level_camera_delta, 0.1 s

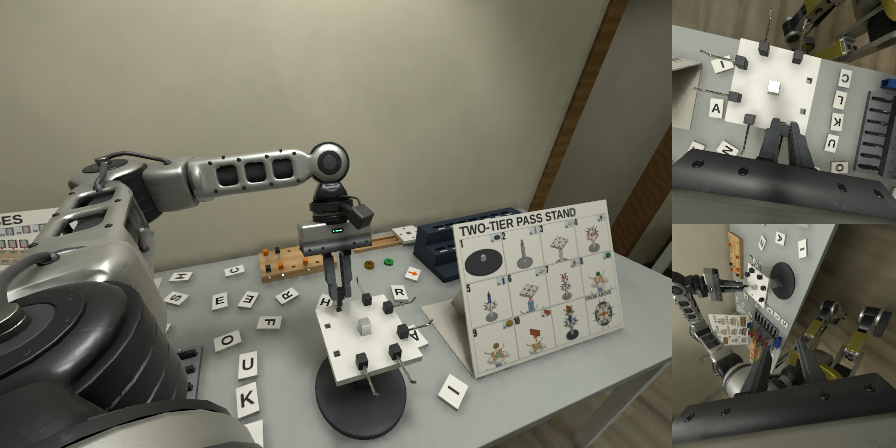R 268 145 5, -59 71 39, 59 71 -39, 36. L 6 315 338, 10 94 -33, -96 0 -28, 13. Base. Head 48 29. Camera 1277, 0 49 87, 100 0 0

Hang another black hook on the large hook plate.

R500500500500500500500 L499501499500498500487 B500500500
